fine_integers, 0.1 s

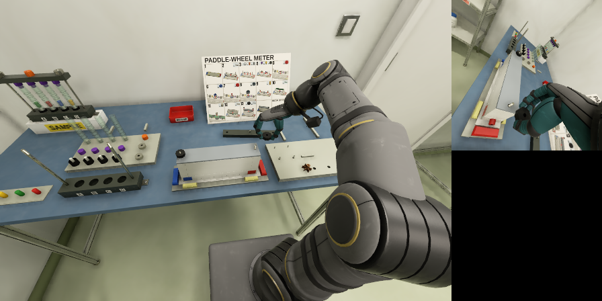R 393 -25 175, 0 0 -100, 46 89 0, 22, tips 12 20 104, 20 54 106, 6 57 105. Base. Head -7 47. Camera 18 149 529, 68 -8 -73, -12 -99 0
39325,-2506,17524,7410,30488,-62,2210,1212,2043,10435,2011,5372,10561,573,5654,10495,0,0,0,-1190,8220

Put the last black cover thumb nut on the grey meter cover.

39262,-1658,17606,4329,31154,-77,663,1387,3512,10040,1937,4645,10352,553,4970,10236,1,-9,-1,-1184,8220
